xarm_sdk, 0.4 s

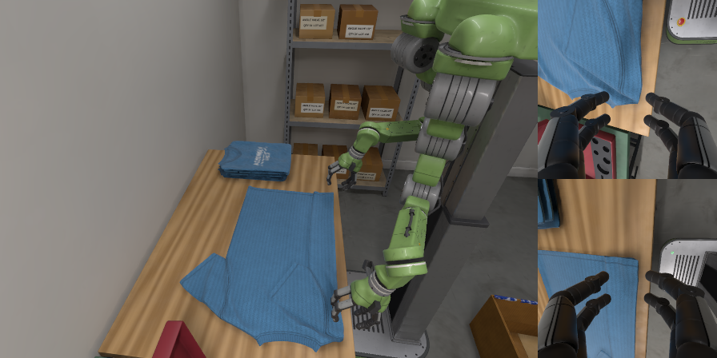R 260 -165 95, 35 1 -94, -94 -2 -35, 50, tips 19 -33 147, 18 33 147, -18 33 147, -18 -33 147. L 253 431 95, 35 1 -94, -94 -2 -35, 50, tips 18 33 147, 18 -33 147, -18 -33 147, -18 33 147. Base. Camera 397 891 868, 12 -80 -59, -99 -14 0
right.set_servo_cartesian([259.9, -164.7, 95.1, -159.5, 0.1, -88.5])
right.set_gripper_position(337)
right.move_thumb(18.8, -32.7, 146.8)
right.move_index(18.4, 33.3, 147.0)
right.move_middle(-18.4, 32.5, 146.7)
right.move_ring(-18.4, -33.0, 146.9)
left.set_servo_cartesian([253.3, 430.7, 95.4, -159.8, 0.2, -88.7])
left.set_gripper_position(337)
left.move_thumb(18.2, 32.7, 147.1)
left.move_index(18.4, -33.2, 146.9)
left.move_middle(-18.4, -32.9, 146.6)
left.move_ring(-18.4, 33.1, 146.8)
base.move(0.0, 0.0, 0.0)

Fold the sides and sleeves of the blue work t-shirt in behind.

right.set_servo_cartesian([308.2, -160.2, 105.6, -163.4, 0.1, -88.6])
right.set_gripper_position(334)
right.move_thumb(18.8, -32.2, 146.8)
right.move_index(18.4, 32.3, 147.0)
right.move_middle(-18.4, 31.8, 146.6)
right.move_ring(-18.4, -33.5, 146.9)
left.set_servo_cartesian([321.4, 417.0, 104.9, -163.5, 0.2, -88.7])
left.set_gripper_position(333)
left.move_thumb(18.2, 32.8, 147.0)
left.move_index(18.4, -32.2, 146.9)
left.move_middle(-18.4, -33.1, 146.6)
left.move_ring(-18.4, 33.3, 146.8)
base.move(0.0, -0.2, 0.0)
